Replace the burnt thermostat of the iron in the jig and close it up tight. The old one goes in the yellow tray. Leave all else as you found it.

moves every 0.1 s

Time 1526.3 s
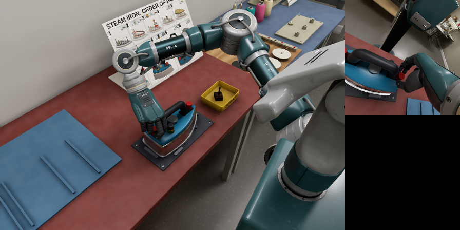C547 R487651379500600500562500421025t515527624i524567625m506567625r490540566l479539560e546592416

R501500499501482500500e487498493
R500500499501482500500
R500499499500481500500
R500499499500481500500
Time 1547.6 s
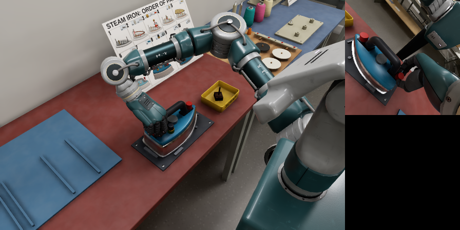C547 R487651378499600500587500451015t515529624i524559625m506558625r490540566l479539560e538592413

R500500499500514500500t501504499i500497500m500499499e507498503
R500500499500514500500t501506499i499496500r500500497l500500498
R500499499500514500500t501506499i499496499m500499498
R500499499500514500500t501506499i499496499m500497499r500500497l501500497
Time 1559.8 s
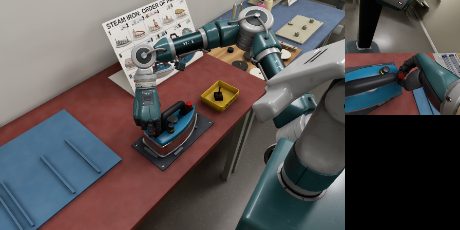C547 R486651378500600500509500400007t513533624i523554625m505555625r490543556l478542551e558591420

hold
hold
R501499498501503500500
R501499499501505500500
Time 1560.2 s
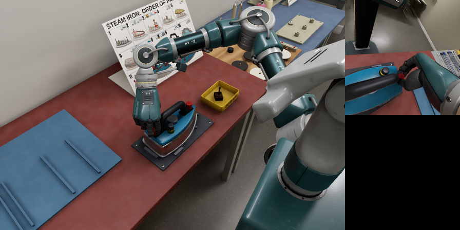C547 R486651378500600500505500400007t513533624i523553625m505555625r490543556l478542551e559591420

R501499499500505500500
R501499498500505500500e504497500
hold
hold
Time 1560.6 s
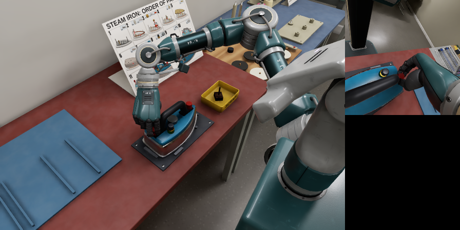C547 R486651378500600500499500400007t513533624i523553625m505555625r490543556l478542551e561590420

hold
Rt511518494i499495498m501490494
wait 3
R501499499
R501499499500500500500
hold
Ri498493497m499488493
Rt508515495i498494498m499490495
Rt504506498i499498499m499496498
Rt500499500i500501500m500501500
hold
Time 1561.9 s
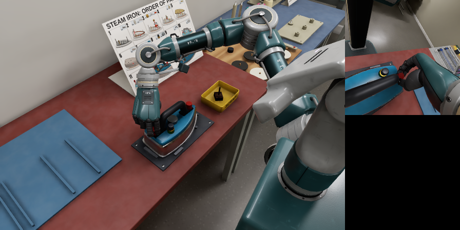C547 R486651378500600500499500400009t514532624i524555625m506557625r490543556l478542551e561590421

Rt501498500i500502500m501502500
R500500498t501498500i500503500m500502500
Rt501496500i500506500m500505500
Rt501493500i500511500m500508500r500500503l500499501
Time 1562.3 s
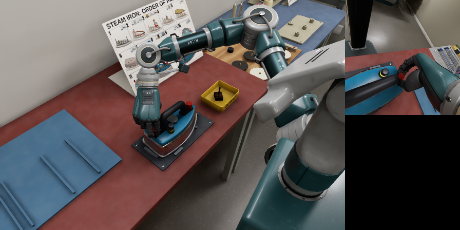C547 R486651378500600500498500400015t514529624i524559625m507560625r490543556l478542551e561590420

Ri500508500m500507500r500499504l500498505
Rt500499500r500498507l500499504
Rt500502500r500499504l501499506
R501499498501494500500r500500503
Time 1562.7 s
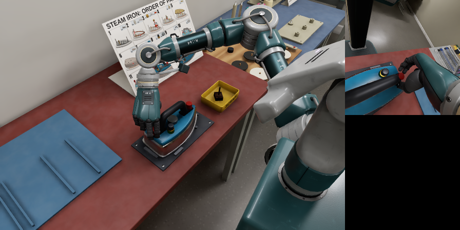C547 R486651378500600500498500400026t515525624i524567625m507567625r490541562l478540556e561590420

R501499498501486500500r500500502l501499504
R501500498500482500500l500500502
R501500499500482500500r500499501
R501499499500482500500r500499501
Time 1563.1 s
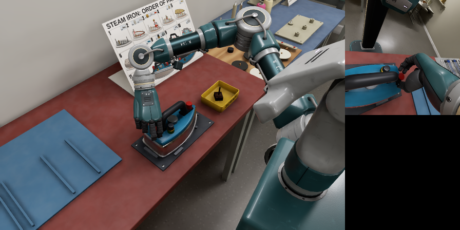C547 R487651378500600500522501402025t515526624i524567625m507567625r490541564l479539559e555591419

R501499499500481500500
R500500499500481500500r500500501
R500500499501482500500r500500501
R501500499501482500500
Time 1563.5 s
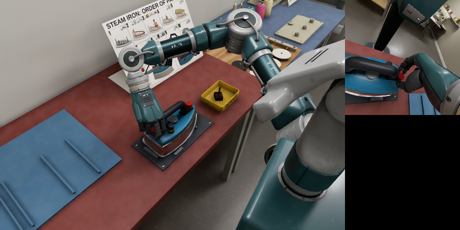C547 R487651378499600500548501412025t515526624i524567625m507567625r490541566l479539560e549592418

R501500498500482500500
R501500498500482499500
R501500499501482499500e486497493
R500499499501482500500
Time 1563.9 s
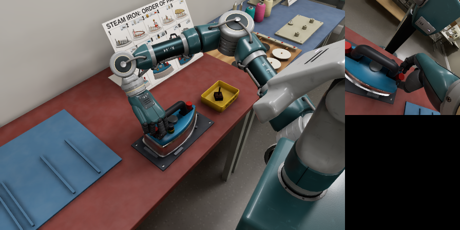C547 R487651378500600500570500429025t515526624i524567625m507567625r490540566l479539560e543592415

R500499499500481500500
R501500499500481500500
R501500499500482500500
R501500498500488500500
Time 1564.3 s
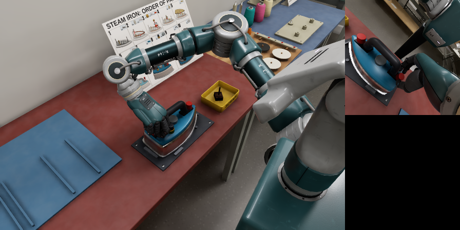C547 R487651379499600500587501451025t515526624i524567625m507567625r490540566l479539560e538591413

hold
hold
Rt500501500m500498500
Rt500505500i500496500m500495500
hold
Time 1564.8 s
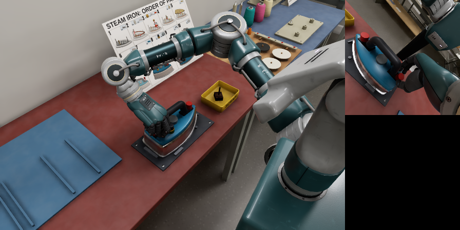C547 R487651378499600500589500454023t515527624i524566625m507565625r490540566l479539560e538592413

Rt500499500i500496500m500495500
Ri500496500m500495500
Rt500499500i500496500m500495500
Ri500496500m500495500
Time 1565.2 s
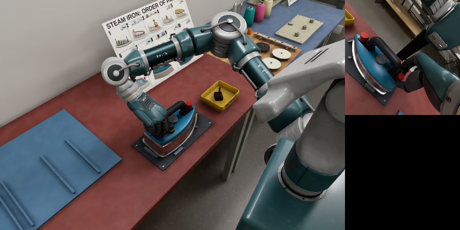C547 R487651378499600500589500454018t515526624i524560625m507558625r490540566l479539560e538592413

Ri500496500m500495500
Ri500496501m499500500
Ri500495501
Ri499494500m500502500
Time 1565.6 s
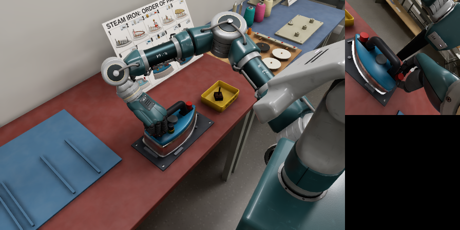C547 R487651378499600500589500454015t515526625i525556626m506557626r490540566l478539560e538591413

Rt501508499i499496498m500496499
R500500499t500504500i499497499m500498500
Rt500507500m500495500
Rt499507500i500499500m501495500
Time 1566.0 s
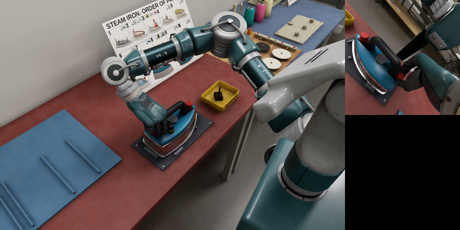C547 R487651378499600500589501454011t515529625i524554626m506555626r490540566l478539560e538591413

Rt500508499
Rt500510499m500500499
Rt500509498i498495499m500496498
R501501500501502500500t500516495i497491497m499493496r500500498l501500498
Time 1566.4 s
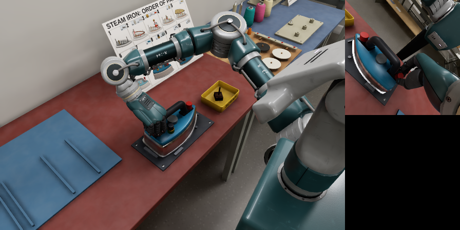C547 R487651378499600500589501454007t516532626i525554627m506553626r490540566l478539560e538591413

R501501499501504500500t501523492i497487495m499489495r500500497
R501501500500505499500t501523492i497488495m499489495r500500497l501500497
R501501500500505499500r500500497
R502501500501505499500r500500497l501501498
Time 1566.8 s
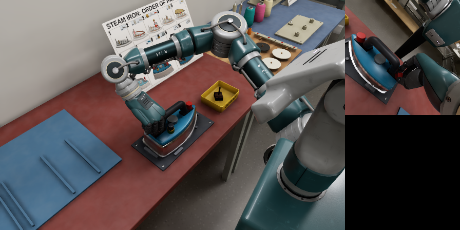C547 R486651378499600500585501448000t516536624i526556627m505543621r490540562l479539556e538591413

R503501499501504500500r500500497l501501498
R503501499500504500500r500500497l500500498
R502501498500504500500r500500497l500500498
R502501499r500501497l500500498
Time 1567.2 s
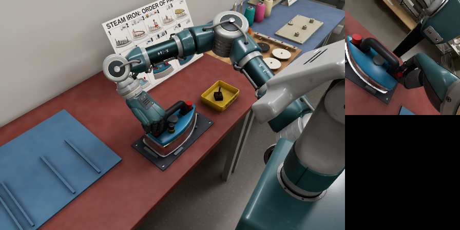C547 R486651378499600500582501443000t516537624i526556627m505541620r490540558l479540554e539591413

Rl500501498
Rl500501498
Rr499501499
Rt501511496i497491497r500501500
R502501499t500502499i499498499r500500501l500500501
R502501498t500499500i500501500m500501500r500499501
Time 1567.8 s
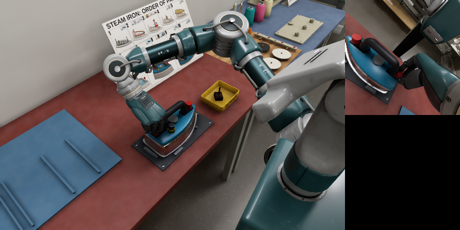C547 R486651378499600500582501443000t516536624i526557627m505541620r490542557l479541552e540591414

R501501498t500499500i500502500m500502500r500499500
Rt500499500i500502500m500504501
Rt500498500i500503500m500505502
Rt499493500i499509499m500517504r500500502l500500502
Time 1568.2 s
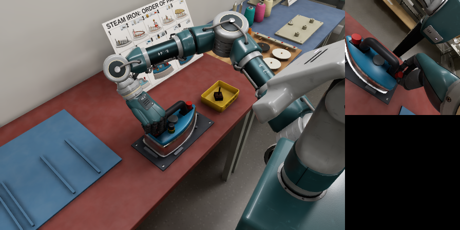C547 R486651378499600500582501443003t516533625i526560627m505542619r490541557l478541553e539592413

Rt499489500i498511499m500528506l500500503
Rt499493499i499509498m501531506r500499505l501498505
R502501499500500499500t500498500i499504499m502530506
Rt500501500i499499500m501508502l500499503
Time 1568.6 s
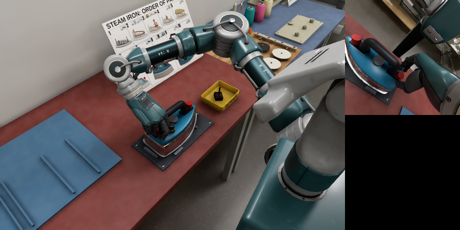C547 R487651378499600500582500443033t515525624i524569625m506576625r490540562l479539558e539592413

Rm500495500r500500502
Rm500491500r500500502l500500501
Rr500500503l500500501
R500499498
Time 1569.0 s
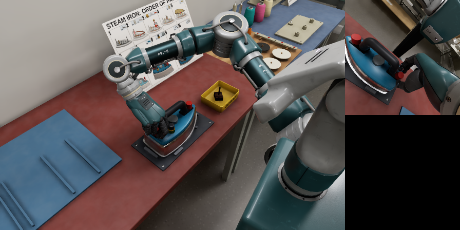C547 R486651378500600500582500443027t515526624i524568626m506568625r490540565l479539559e539592413

hold
R500500498
R500500498
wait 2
R501500499500501500500
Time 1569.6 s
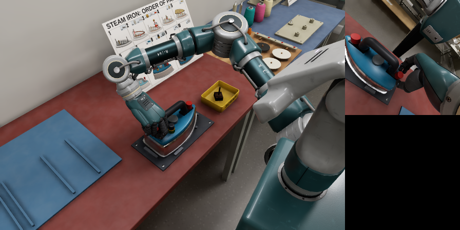C547 R486651378500600500582500443027t515526624i524568626m506568625r490540566l479539559e539592413

R502500499500503500500
R504500498500504500500
R504499498500503500500
R503499499500502500500
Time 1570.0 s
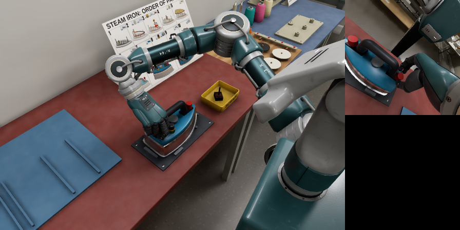C547 R487651378500600500579500439027t515526624i524568626m506568625r490540566l479539559e540592414

R501499499
hold
Rt500501500
hold
hold
hold
R501500499
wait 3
R500500500t500502500
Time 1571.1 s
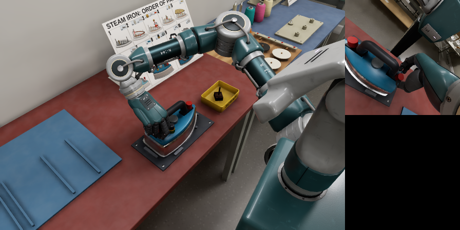C547 R488651378500600500579500438027t515526624i524568626m506568625r490540566l479539559e541592414

R499500500
R499500500
Rt500499500
Rt500499500
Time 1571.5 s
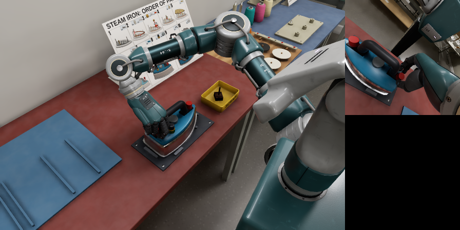C547 R487651378500600500579500438026t515527625i524568626m506568625r490540566l479539559e541592414

hold
Rt500503500i500497500m500498500
Rt500505500i500495500m500495500
Rt500505500i500494500
Rt500500499i500494500m500495500
